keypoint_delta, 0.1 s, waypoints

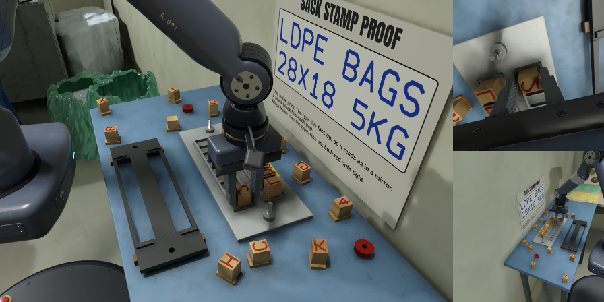R 27 420 454, 0 100 1, -93 0 -38, 35. Camera 460, 0 59 81, 100 1 0

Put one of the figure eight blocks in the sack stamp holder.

R500496500500500500500500500
